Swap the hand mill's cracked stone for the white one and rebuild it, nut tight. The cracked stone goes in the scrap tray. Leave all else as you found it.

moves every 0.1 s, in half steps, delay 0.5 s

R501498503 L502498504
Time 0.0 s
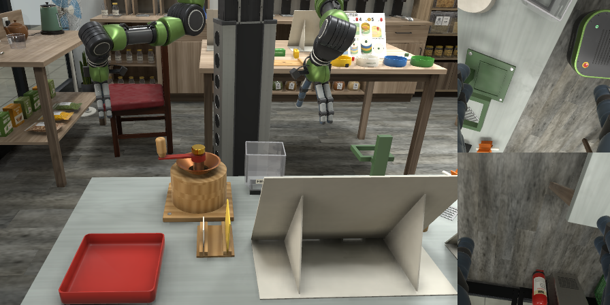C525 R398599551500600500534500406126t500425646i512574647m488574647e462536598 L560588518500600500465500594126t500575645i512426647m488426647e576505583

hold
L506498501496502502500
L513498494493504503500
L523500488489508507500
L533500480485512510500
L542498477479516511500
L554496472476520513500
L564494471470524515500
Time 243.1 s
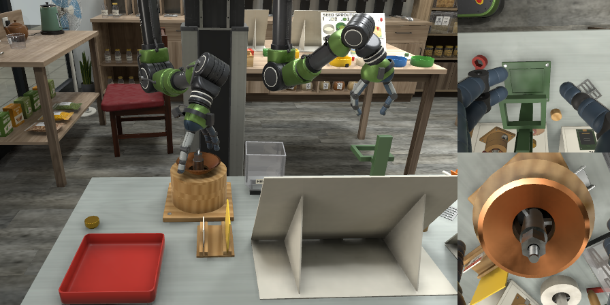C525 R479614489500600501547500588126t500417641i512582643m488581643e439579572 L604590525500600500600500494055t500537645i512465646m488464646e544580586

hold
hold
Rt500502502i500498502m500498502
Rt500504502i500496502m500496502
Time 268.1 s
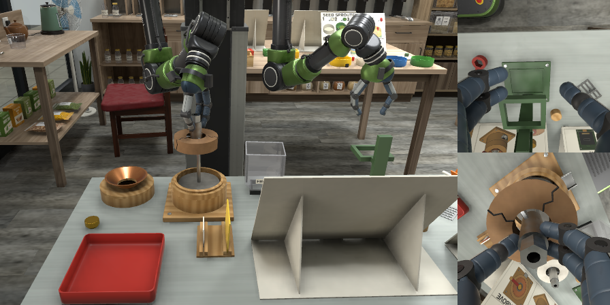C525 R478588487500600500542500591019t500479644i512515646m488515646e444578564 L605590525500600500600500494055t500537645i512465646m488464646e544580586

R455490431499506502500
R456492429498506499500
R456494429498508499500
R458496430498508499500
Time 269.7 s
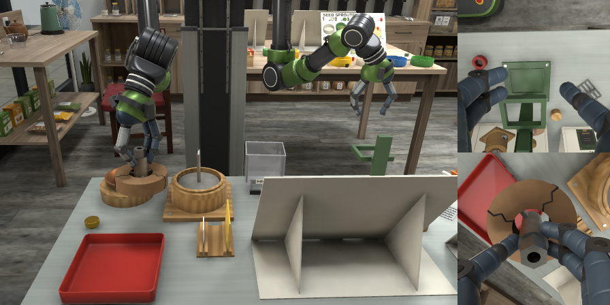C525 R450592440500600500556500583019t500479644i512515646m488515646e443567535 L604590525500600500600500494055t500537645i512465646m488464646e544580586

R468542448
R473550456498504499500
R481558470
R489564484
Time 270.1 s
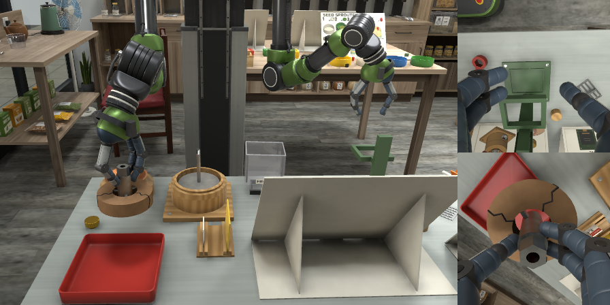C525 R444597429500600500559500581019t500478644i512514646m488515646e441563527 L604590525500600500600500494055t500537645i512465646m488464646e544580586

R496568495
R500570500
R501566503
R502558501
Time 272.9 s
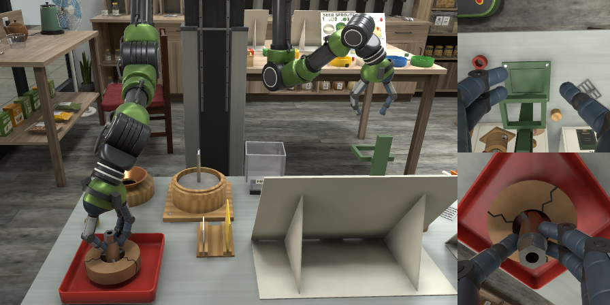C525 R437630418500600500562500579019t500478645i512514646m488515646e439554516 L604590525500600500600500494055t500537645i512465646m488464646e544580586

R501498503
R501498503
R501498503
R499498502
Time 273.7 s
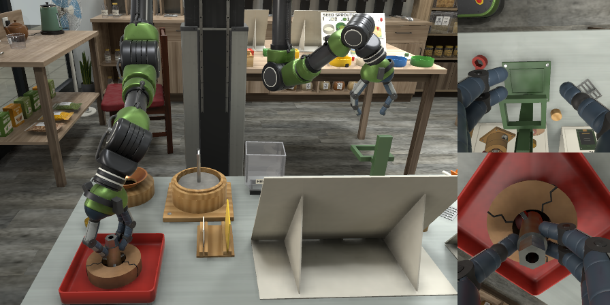C525 R438633418500600500562500579019t500478645i512514646m488515646e439553515 L604590525500600500600500494055t500537645i512465646m488464646e544580586

R500508504
R498492503
hold
hold
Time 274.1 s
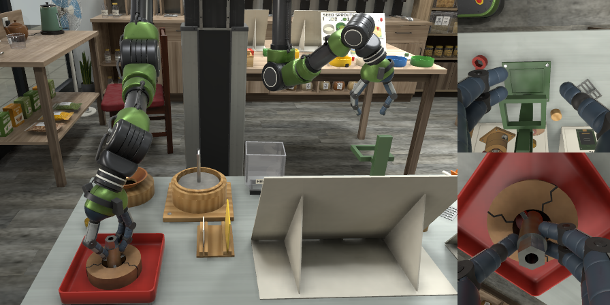C525 R438633418500600499562500579019t500478645i512513646m488514646e439552515 L604590525500600500600500494055t500537645i512465646m488464646e544580586

hold
hold
hold
R500494504
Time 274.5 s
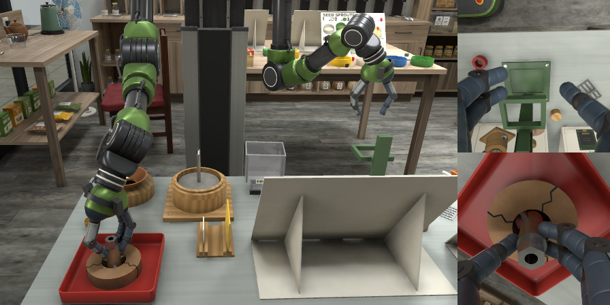C525 R438633418500600499562500579019t500478645i512513646m488514646e439552514 L604590525500600500600500494055t500537645i512465646m488464646e544580586

R500502504t500521492i500484493m500480490
Rt500507498i500494498m500493497
Rt500499500i500501500m500501500
Rt500498500i500502500m500502500
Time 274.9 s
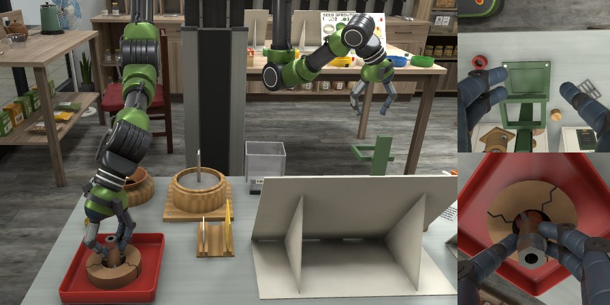C525 R438633418500600500562500579019t500478645i512513646m488514646e439553515 L604590525500600500600500494055t500537645i512465646m488464646e544580586

Rt500497500i500503500m500503500
Rt500497500i500504500m500504500
Rt500487500i500517500m500516500
Rt500487500i500518500m500517500
Rt500492500
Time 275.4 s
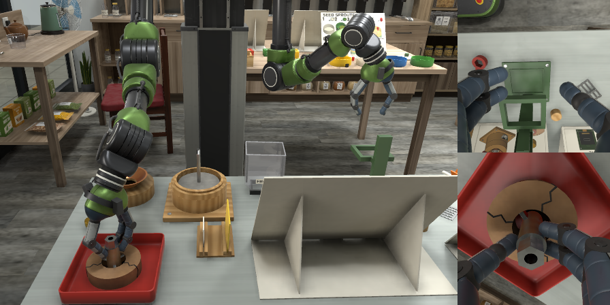C525 R438633418500600499562500579022t500476645i512514646m488516646e439552515 L604590526500600500600500494055t500537645i512465646m488464646e544580586

Rt500499500i500508500m500507500
R499496502t500500501i500504500m500504500
R499486502
R499474502
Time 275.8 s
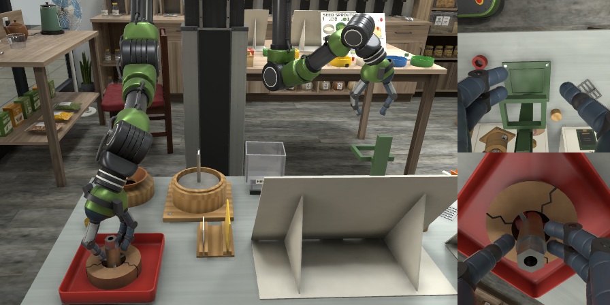C525 R437634418500600500562500579039t500468645i512523646m488524646e439552515 L604590525500600500600500494055t500537645i512465646m488464646e544580586

R498456503
R496440502
R496430502i500501501
R498430503
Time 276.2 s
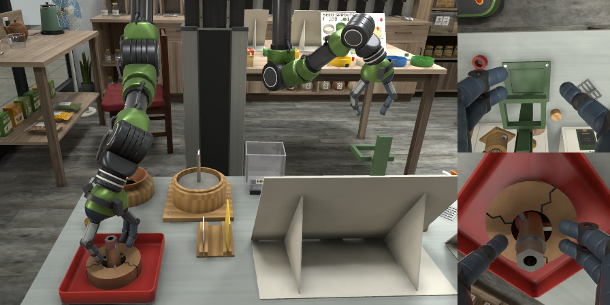C525 R438633418500600499562500579054t500463645i512535646m488535646e439552515 L604590525500600500600500494055t500537645i512465646m488464646e544580586

R498448503
hold
hold
hold
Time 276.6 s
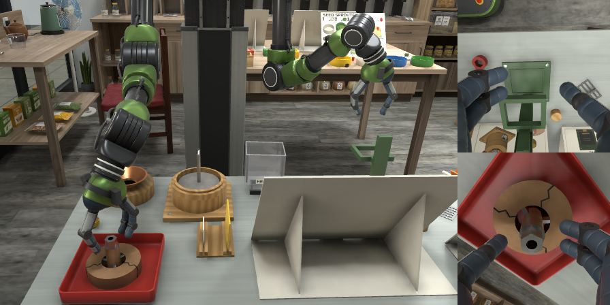C525 R437626418500600499562500579056t500463646i512535646m488536646e439555517 L604590525500600500600500494055t500537645i512465646m488464646e544580586

hold
hold
hold
R499500502
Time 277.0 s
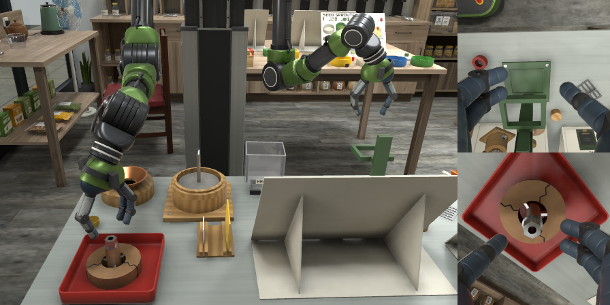C525 R437618418500600499562500579056t500463646i512536647m488536646e439556519 L604590525500600500600500494055t500537645i512465646m488464646e544580586

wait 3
R506486509
R517472518502496501500
R532456531502494501500
R545444541502490501500
R555442548500486500500
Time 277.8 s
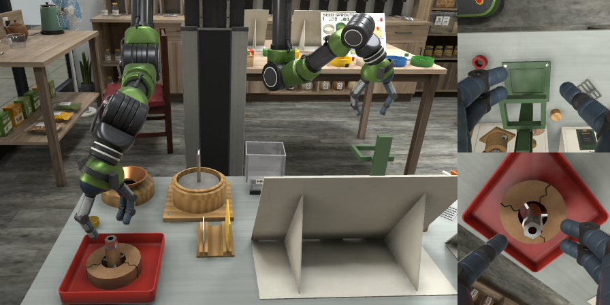C525 R437619418500600499562500579056t500463646i512536647m488536646e439556518 L604590525500600500600500494055t500537645i512465646m488464646e544580586

R560448551500484500500
R565464556500482500500
R566480557500480500500
R570488559503478499500
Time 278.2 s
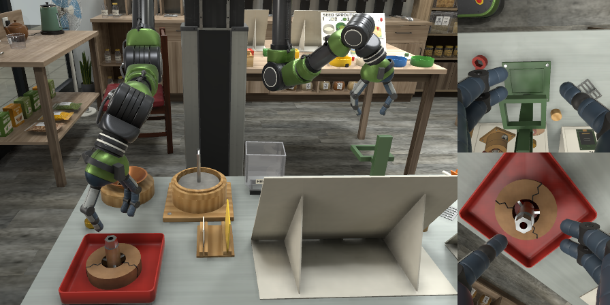C525 R440614421500600500560500580056t500463646i512536647m488536646e440558521 L604590525500600500600500494055t500537645i512465646m488464646e544580586

R571492560503476499500
R571492560501474498500
R571494560500472500500
R574494559500472500500
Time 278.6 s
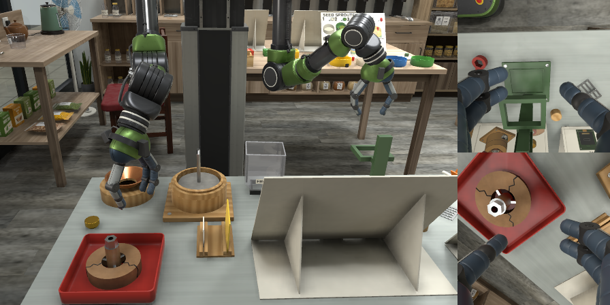C525 R451606430499600499552501585056t500463646i512536647m488536646e443563528 L604590525500600500600500494055t500537645i512465646m488464646e544580586

R574496559500472500500
R575496557501472498500
R575498555501472498500
R577498554501472498500
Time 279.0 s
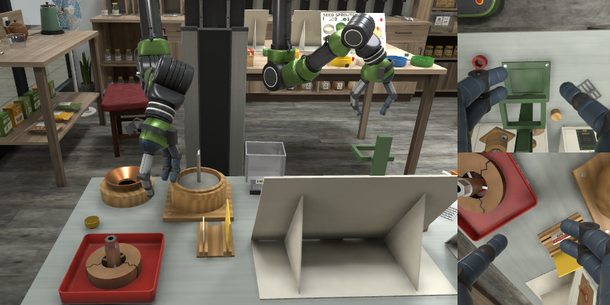C525 R463605440500600500539500592056t500463646i512536647m488536646e445567536 L605590525500600500600500494055t500537645i512465646m488464646e544580586

R578500552501472498500
R580498549500472500500
R582498545500474500500
R585498542500476500500
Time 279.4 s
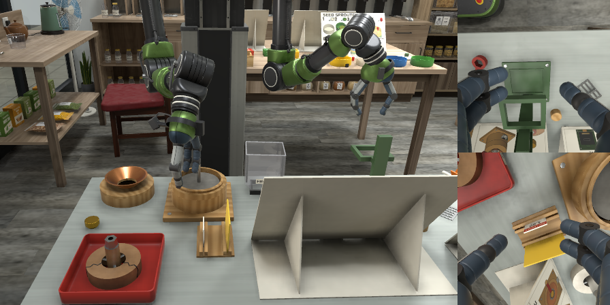C525 R476604449500600500523500597056t500463646i512536647m488536646e448571543 L605590525500600500600500494055t500537645i512465646m488464646e544580586

R585500537501478498500
R586500531501478498500
R589502526501478498500
R590502522500480500500
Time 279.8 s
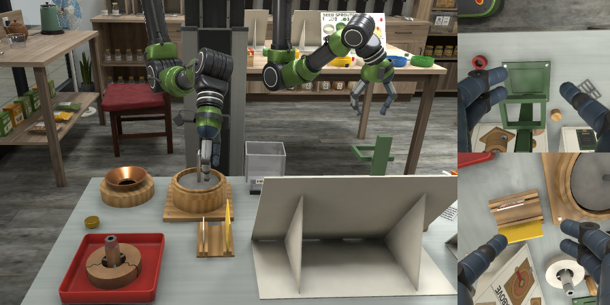C525 R490604457500600500507500600056t500463646i512536647m488536646e450572548 L605590525500600500600500494055t500537645i512465646m488464646e544580586

R591504520500480500500
R588506516500482500500
R587508515501482498500
R588514516501482498500
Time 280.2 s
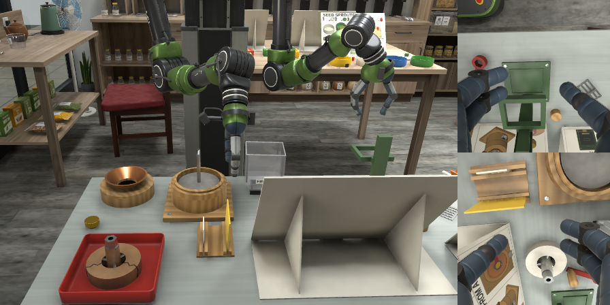C525 R505604463500600500493500600056t500463646i512536647m488536646e455572549 L605590525500600500600500494055t500537645i512465646m488464646e544580586

R590518517499482497500
R588526516498484499500
R580536511498486499500
R563544508500488500500
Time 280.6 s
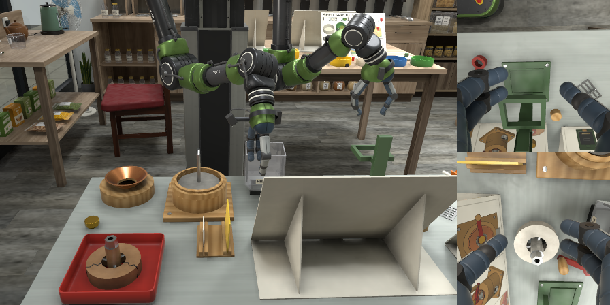C525 R520605466499600500482500598056t500463646i512536647m488536646e461569547 L605590525500600500600500494055t500537645i512465646m488464646e544580586

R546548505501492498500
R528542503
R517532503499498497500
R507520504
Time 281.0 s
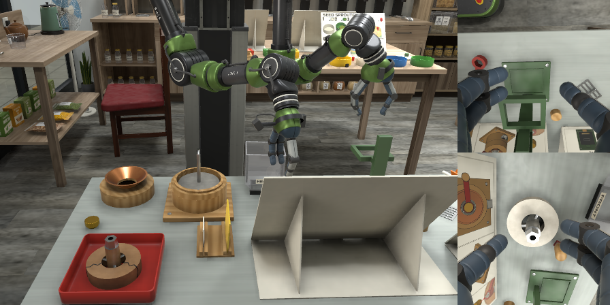C525 R536609469499600500472499596056t500463646i512536647m488536646e469565545 L605590525500600500600500494055t500537645i512465646m488464646e544580586

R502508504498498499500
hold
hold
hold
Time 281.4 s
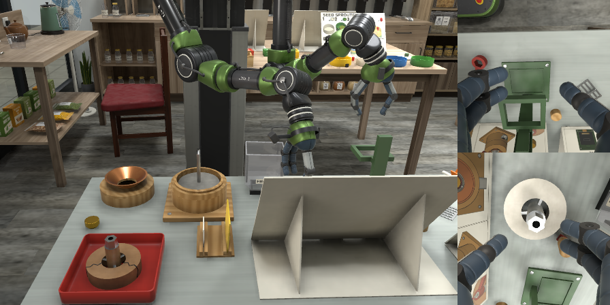C525 R544617469499600501468499595056t500463646i512536647m488536646e474561544 L605590525500600500600500494055t500537645i512465646m488464646e544580586

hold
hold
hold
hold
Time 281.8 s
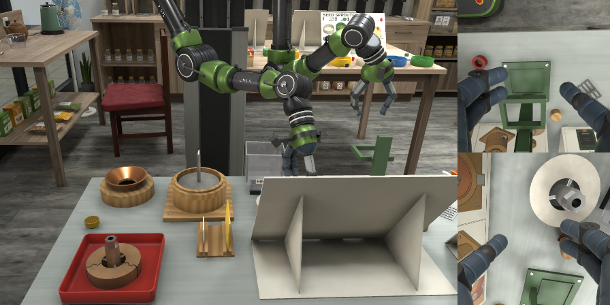C525 R545619469499600500467500594056t500463646i512536647m488536646e474561544 L605590525500600500600500494055t500537645i512465646m488464646e544580586

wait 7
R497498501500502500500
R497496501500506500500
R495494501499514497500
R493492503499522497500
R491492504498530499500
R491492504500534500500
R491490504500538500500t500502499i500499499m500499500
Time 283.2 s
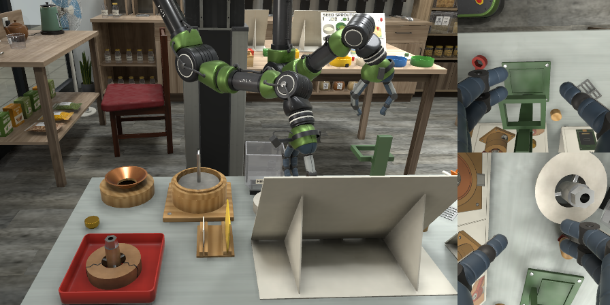C525 R545619469499600500468500595056t500463646i512536647m488536646e474561544 L605590525500600500600500494055t500537645i512465646m488464646e544580586

R491492504500538500500t500501500i500499500
R490492505500538500500
R489494507500538500500
R489494507500538500500
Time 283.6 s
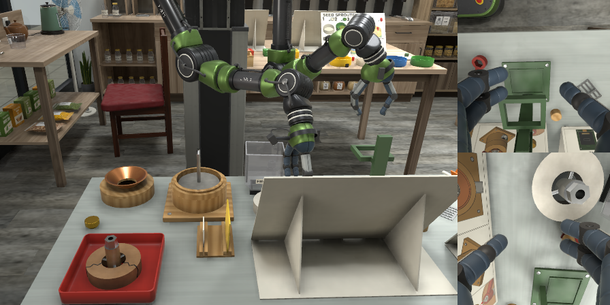C525 R544618469501600500480500598056t500463646i512536647m488536646e475561544 L605590525500600500600500494055t500537645i512465646m488464646e544580586

R489496507500536500500
R490496508499536502500t500501500i500499500
R489496510502536501500
R489494510502538501500
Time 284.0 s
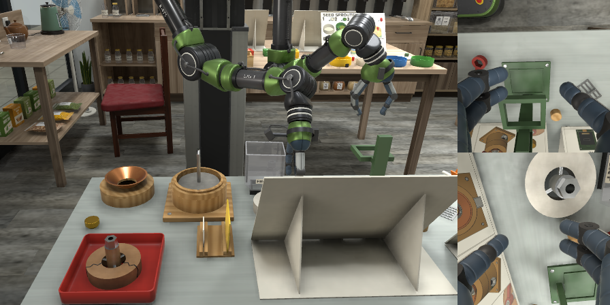C525 R542617470501600500503500600055t500464646i512535647m488535646e476560544 L605590525500600500600500494055t500537645i512465646m488464646e544580586

R488496512500538500500
R488496512500538500500t500501499
R488498512500538500500
R488498512500538500500
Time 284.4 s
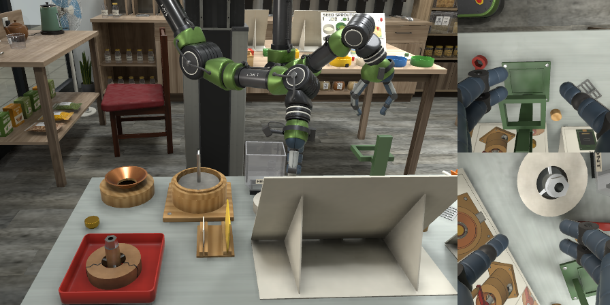C525 R541616471501600500524500597054t500464646i512535647m488535646e478559544 L605590525500600500600500494055t500537645i512465646m488464646e544580586

R488500512500536500500m500499500
R487500513500536500500m500500501
R486500515500536500500t500504500i500497499m500497500
R485500517502538501500t500501500i500498499m500498500
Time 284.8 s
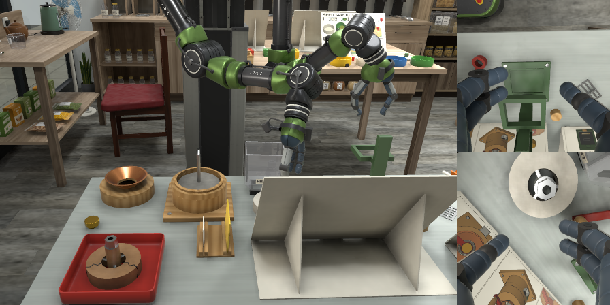C525 R539616473501600500545500589053t500465645i512535647m488535646e479558543 L605590525500600500600500494055t500537645i512465646m488464646e544580586

R484502518502538501500t500504499i500496499m500496499
R484504518502538501500t500499500i500500501m500499500
R484506518500538500500
R486506519500536500500i500500501
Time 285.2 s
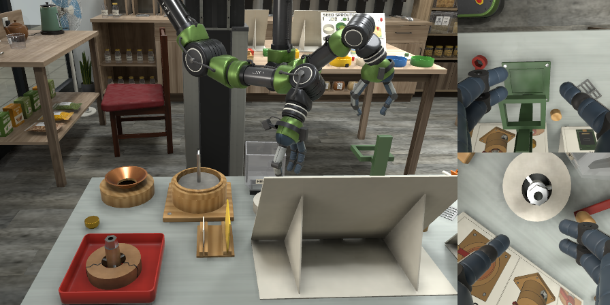C525 R538616474501600500564499577052t500465645i512535647m488535647e481557542 L605590525500600500600500494055t500537645i512465646m488464646e544580586

R486508519500536500500
R487510518500536500500
R488514516500534500500
R490518513502530501500
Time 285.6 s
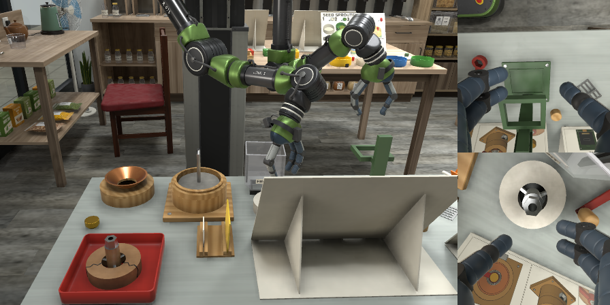C525 R535617477501600500579499561047t500468645i512532646m488532646e481556542 L605590525500600500600500494055t500537645i512465646m488464646e544580586

R491520511502522501500
R493518508500516500500
R494512506500510500500
hold
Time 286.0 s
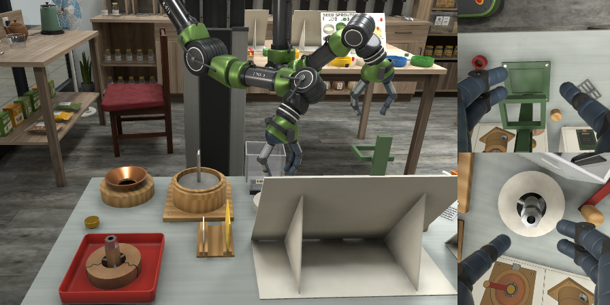C525 R533619480501600500591499543049t500467645i512532647m488532646e481556542 L605590525500600500600500494055t500537645i512465646m488464646e544580586

hold
R499498502
hold
hold
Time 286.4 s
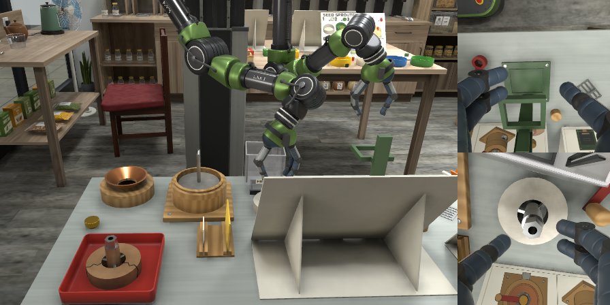C525 R532622482500600500595500530049t500466645i512532647m488532646e482555541 L605590525500600500600500494055t500537645i512465646m488464646e544580586

R499500502
R497506501
R497510501
R497512501
R497512501
R497512501
R497512501
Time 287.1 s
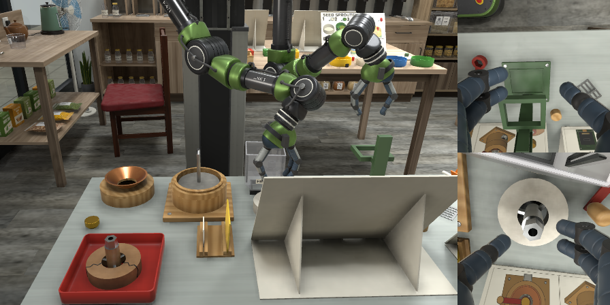C525 R532623482500600500596500529049t500466645i512532647m488532646e482555541 L605590525500600500600500494055t500537645i512465646m488464646e544580586

R497512501
R497514501
R497514501
R497512501
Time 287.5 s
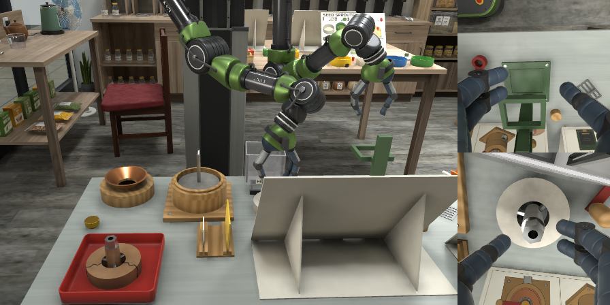C525 R532625482500600500596500529049t500466645i512532647m488532646e482554540 L605590525500600500600500494055t500537645i512465646m488464646e544580586

R496512502497498501500
R498512503
R498512503
R498512503500500500500
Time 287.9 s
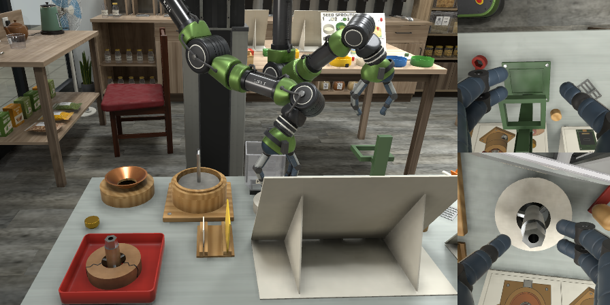C525 R532627481500600500596500529049t500466645i512532647m488532646e483554540 L605590525500600500600500494055t500537645i512465646m488464646e544580586

R499512502
R499512502
R497512501
R497512501
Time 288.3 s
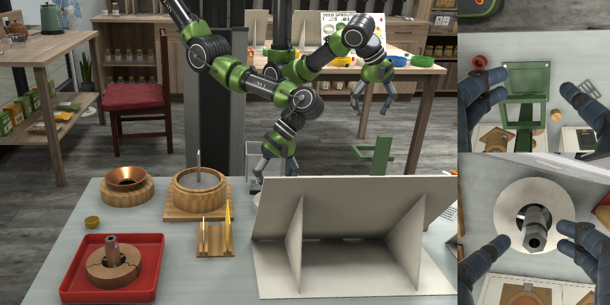C525 R532630481500600499596500530049t500466645i512532647m488532646e483553540 L605590525500600500600500494055t500537645i512465646m488464646e544580586

R496512502
R497508501
hold
R499500502
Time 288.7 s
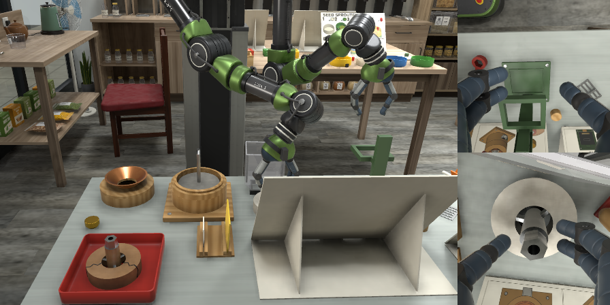C525 R532632481500600500596500530049t500466645i512532647m488532646e484552539 L605590525500600500600500494055t500537645i512465646m488464646e544580586

hold
hold
Rt500504500i500494499m500495500
hold
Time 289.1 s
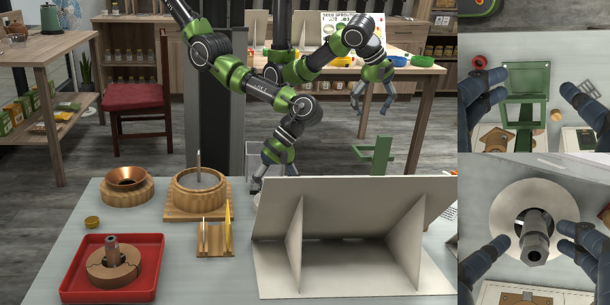C525 R532634481500600500596500530049t500466645i512532647m488532646e485552539 L605590525500600500600500494055t500537645i512465646m488464646e544580586

Rt500504500m500495500
Rt500504500i500495500m500495500
Rt500504500m500495500
Rt500504500i500496500m500495500
Rt500504500i500496500m500495500
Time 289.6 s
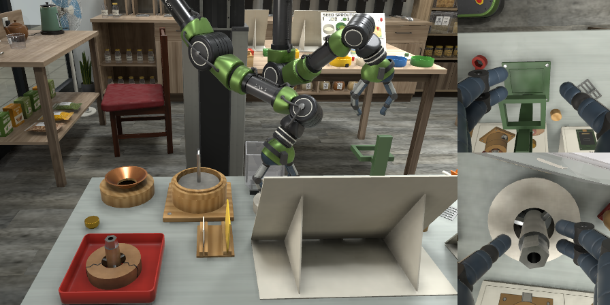C525 R532635481500600500596500530045t500468645i512530647m488531646e485551539 L605590525500600500600500494055t500537645i512465646m488464646e544580586

Rt500504500i500496500m500495500
Rt500504500i500496500m500495500
Rt500504500i500496500m500495500
Rt500504500i500496500m500495500
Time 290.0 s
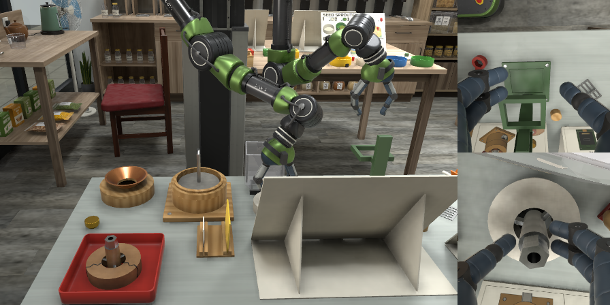C525 R532635481500600500596500530035t500473645i512524646m488525646e485551539 L605590525500600500600500494055t500537645i512465646m488464646e544580586

Rt500499500i500496500m500495500
Rt500506498i500496498m500496498
Rt500518493i500487495m500487495
Rt500529486i500479491m500479490
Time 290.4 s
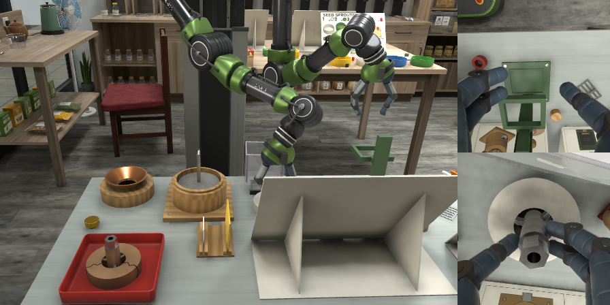C525 R532635481500600500596500530025t500477645i512520646m488519646e485551539 L605590525500600500600500494055t500537645i512465646m488464646e544580586

Rt500530485i500478490m500478490
Ri500477490m500477490
Rt500528486
hold
Rm500478490
hold
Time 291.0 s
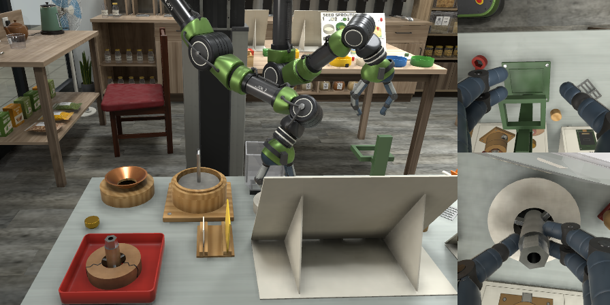C525 R532635481500600500596500530020t500480644i512517646m488516646e485551539 L605590525500600500600500494055t500537645i512465646m488464646e544580586

R497494501
R497492501
R498490499
R498486496
R498486492
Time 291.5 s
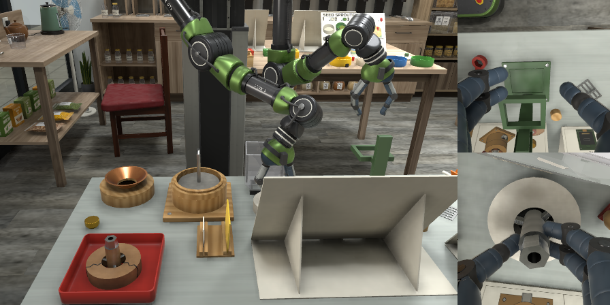C525 R532635481500600500595500530019t500481644i512517646m488515646e485551539 L605590525500600500600500494055t500537645i512465646m488464646e544580586

R499484490
R500486488
R498486487
R498482487t500526487i500475489
R498480487
R499480490
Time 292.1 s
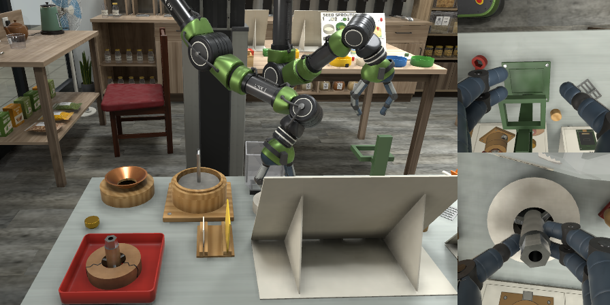C525 R532634480500600500595500530018t500481644i512518646m488515646e485551538 L605590525500600500600500494055t500537645i512465646m488464646e544580586

R498482492
R498482492
R498480492
R500480493
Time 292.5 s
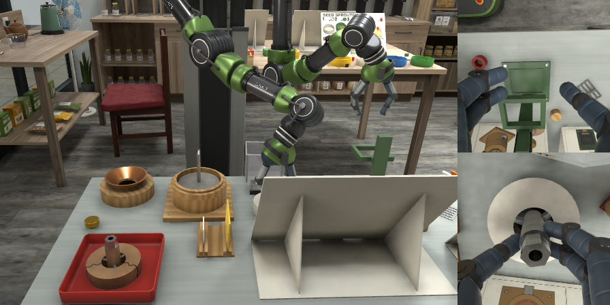C525 R532633478500600500596500530018t500481644i512518646m488515646e486549536 L605590525500600500600500494055t500537645i512465646m488464646e544580586

R498480496
R497480498
R496478500
R496480500
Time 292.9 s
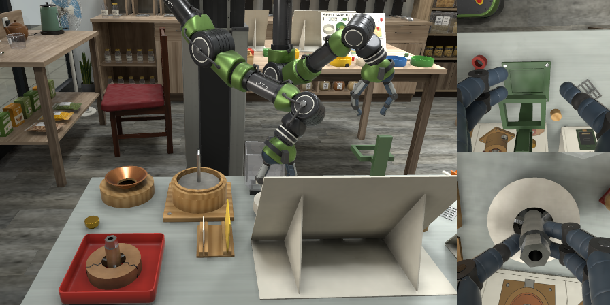C525 R532631476500600500596500530018t500481644i512518646m488515646e486548535 L605590525500600500600500494055t500537645i512465646m488464646e544580586

R497484501
hold
R499490502
hold
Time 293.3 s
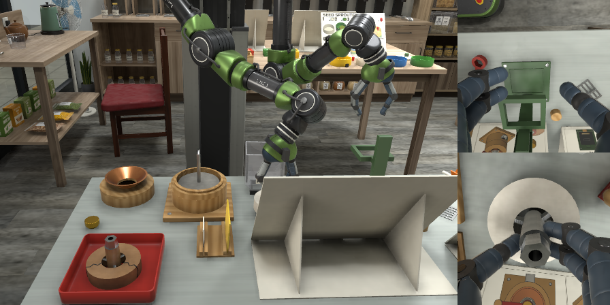C525 R532629475500600500596500530018t500481644i512518646m488515646e486548535 L605590525500600500600500494055t500537645i512465646m488464646e544580586

hold
R497482501501494498500
R498472499501488498500
R498456499501480498500
